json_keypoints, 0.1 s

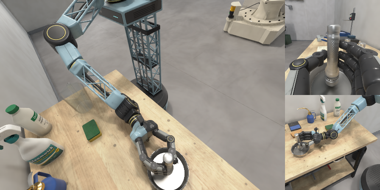R 479 855 115, 9 99 6, 100 -9 -2, 21, tips 0 -23 176, 30 22 178, 0 22 178, -30 22 177. Camera 558 922 581, -33 -56 -76, -77 63 -13
{"arm": {"points": [468.3, 735.6, 108.6, 458.8, 856.8, 115.6, 499.9, 853.1, 114.9], "thumb": [0.0, -22.9, 175.7], "index": [30.3, 22.1, 177.9], "middle": [0.0, 21.7, 178.0], "ring": [-30.3, 21.8, 177.2]}}

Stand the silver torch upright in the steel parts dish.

{"arm": {"points": [468.4, 736.2, 103.0, 466.0, 856.7, 109.8, 492.7, 854.3, 109.4], "thumb": [0.0, -1.6, 167.5], "index": [30.3, 9.9, 174.1], "middle": [0.0, 8.4, 174.2], "ring": [-30.3, 10.1, 172.8]}}
